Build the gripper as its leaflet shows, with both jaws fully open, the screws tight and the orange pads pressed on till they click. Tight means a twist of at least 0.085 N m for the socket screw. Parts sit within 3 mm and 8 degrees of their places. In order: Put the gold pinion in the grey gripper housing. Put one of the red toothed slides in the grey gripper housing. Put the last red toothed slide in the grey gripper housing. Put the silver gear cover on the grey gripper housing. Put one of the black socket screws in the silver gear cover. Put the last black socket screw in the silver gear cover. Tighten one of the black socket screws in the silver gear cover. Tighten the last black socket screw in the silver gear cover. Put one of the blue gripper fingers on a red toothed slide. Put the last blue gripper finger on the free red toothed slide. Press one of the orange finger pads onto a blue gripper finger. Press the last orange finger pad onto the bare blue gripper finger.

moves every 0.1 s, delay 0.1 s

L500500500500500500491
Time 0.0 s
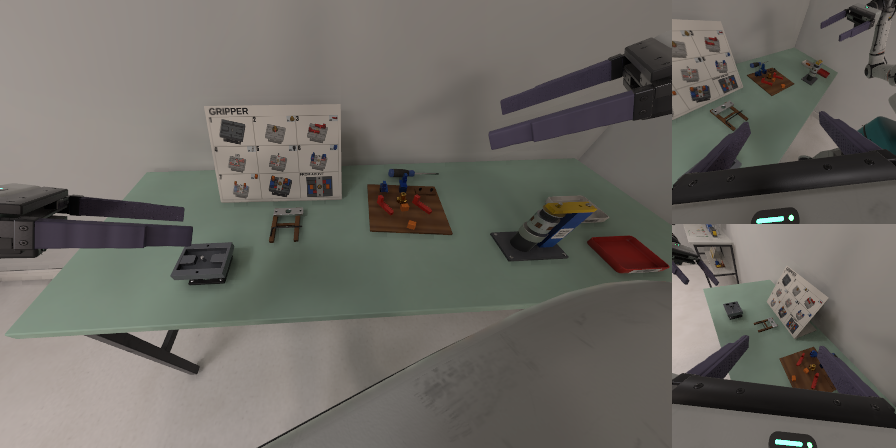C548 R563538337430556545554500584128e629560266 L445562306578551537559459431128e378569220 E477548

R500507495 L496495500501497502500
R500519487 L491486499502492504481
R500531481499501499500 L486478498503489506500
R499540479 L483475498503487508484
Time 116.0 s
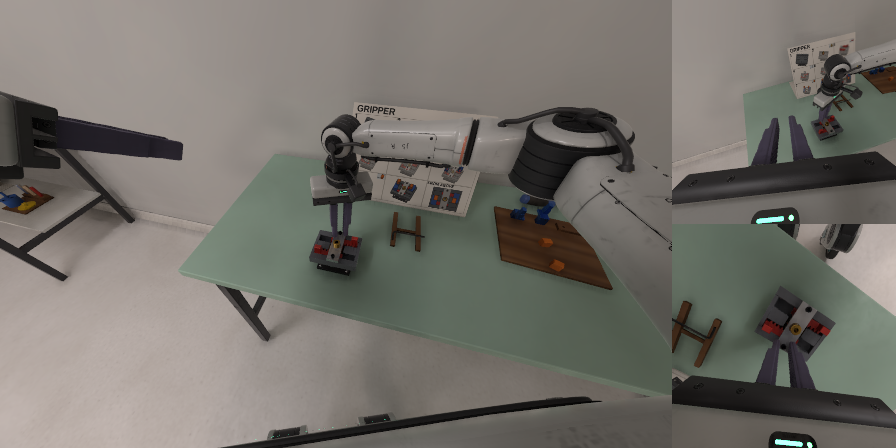C548 R503616346500600500403500475017e567536309 L443541322535558573590500457019e365539236 E493548

R500500500500460500500
R500500500500481500500
R500500500
hold
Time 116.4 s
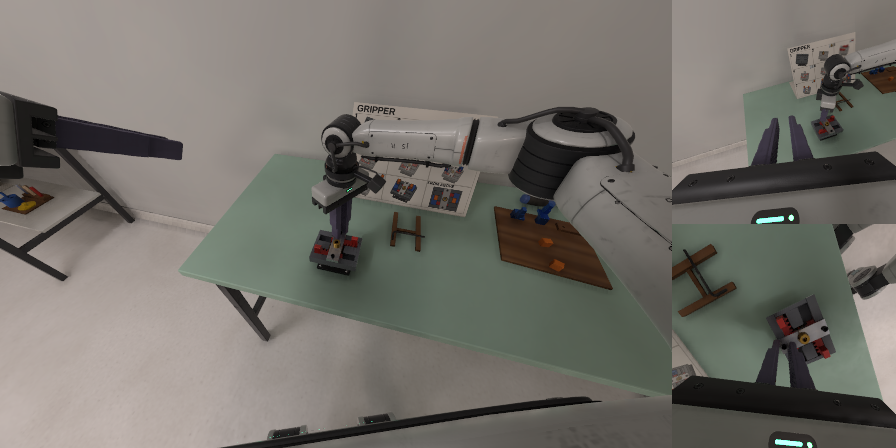C548 R503616346500600499425499434017e567536309 L443541322535558573590500457019e365539236 E493548

R500500500500500500490
hold
hold
hold
hold
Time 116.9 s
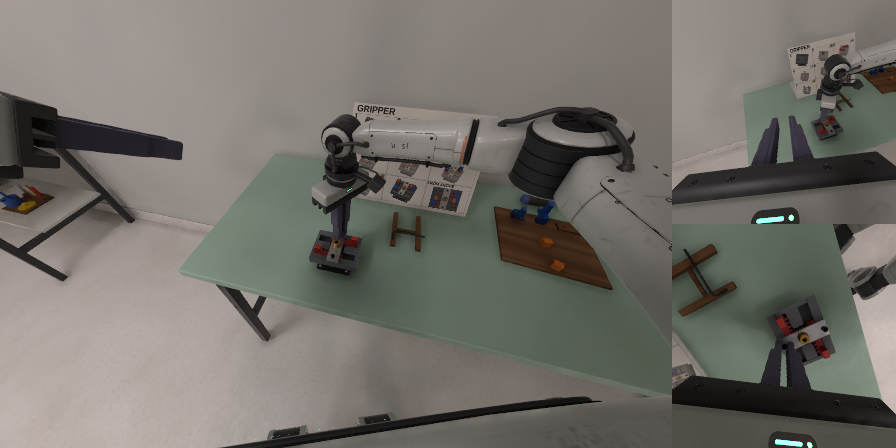C548 R503616346500600499425499433009e567536309 L443541322535558573590500457019e365539236 E493548

hold
R500500500500512500497
R500500500500533500500
R500500500500548500500
R500500500500552500500
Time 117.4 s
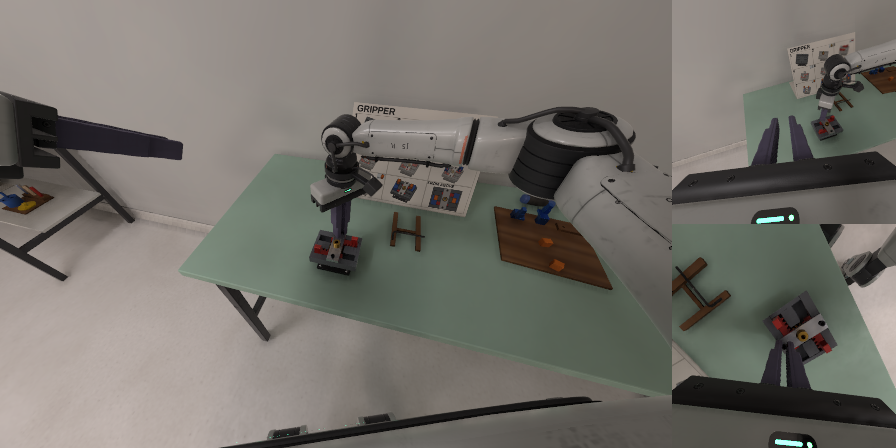C548 R503616346500600500412499453008e567536309 L443541322535558573590500457019e365539236 E493548

R500500500500552500500
R499500500500552500500e498495500
R499500500500552500500
R499500500500552500500
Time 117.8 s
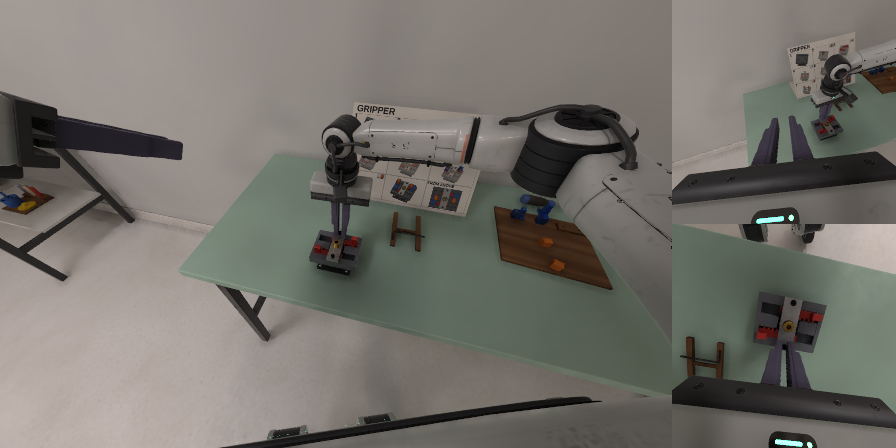C548 R503616346500600500405500530008e567534309 L443541322535558573590500457019e365539236 E493548

R499500500500552500500
R499500500500552501500
R499500500501552501500
R499500501500552500500
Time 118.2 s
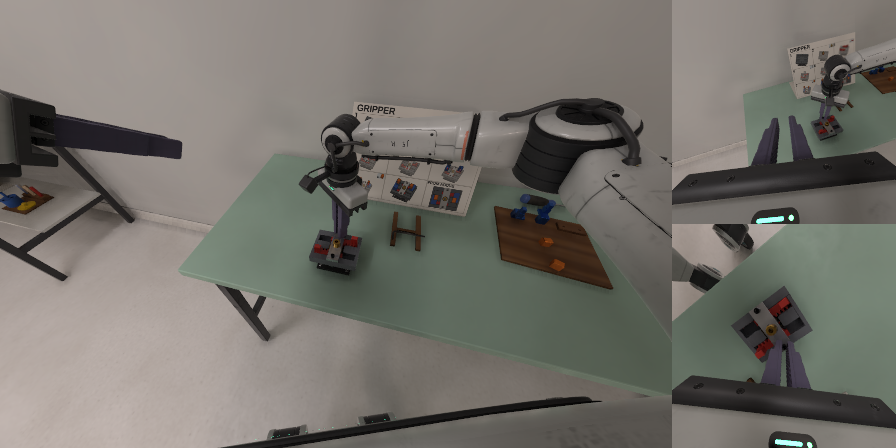C548 R503616346500600500455500589008e567533309 L443540322535558573590500457019e365538236 E493548

R499500501500553500500
R499500501501553500500e497493500
R499499501501552501500
R499499501501552501500
